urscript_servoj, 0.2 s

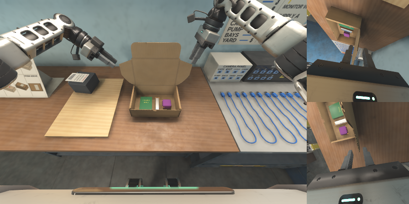R joints 87 27 -70 52 -88 100 -61, 576 -188 236, -7 26 -96, 100 -2 -7, 30. L joints 85 34 -83 45 130 -86 -81, 581 195 214, -6 -71 -70, 100 -1 -7, 30. Torso joints 451. Base. Head 0 52. Camera 115 0 497, 62 0 -79, 0 -100 0
servoj([1.5197, 0.4627, -1.2272, 0.9161, -1.5369, 1.7423, -1.0726]) # right
rq_move(184) # right
servoj([1.4825, 0.6004, -1.4562, 0.7833, 2.2623, -1.4987, -1.4075]) # left
rq_move(185) # left
set_torso([0.451])
set_base([0.000, 0.000, 0.0000])
set_head([-0.0021, 0.9063])

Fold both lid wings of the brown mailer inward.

servoj([1.5036, 0.4610, -1.2309, 0.9182, -1.5413, 1.7256, -1.0741]) # right
rq_move(196) # right
servoj([1.4666, 0.5893, -1.4545, 0.7912, 2.2566, -1.4764, -1.4032]) # left
rq_move(194) # left
set_base([0.000, 0.000, -0.0001])
